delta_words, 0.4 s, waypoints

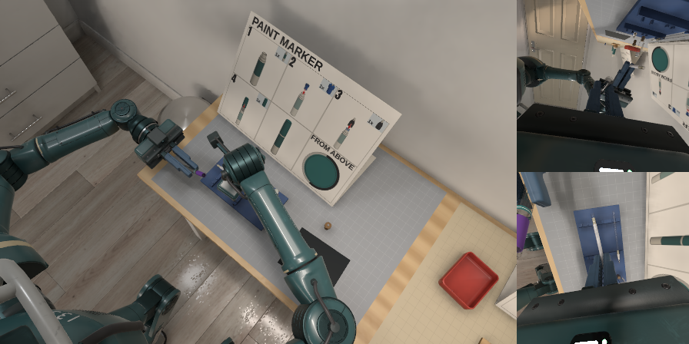R -47 799 333, -9 96 26, 58 -16 80, 4. L -159 767 346, 76 9 -64, 64 0 77, 10. Base. Camera 898, 0 91 40, 100 0 0

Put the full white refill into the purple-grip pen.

R left 2 up 82 near 41 tipaway 6 ccw 8 tipright 27 close 4 L close 9 B500500500
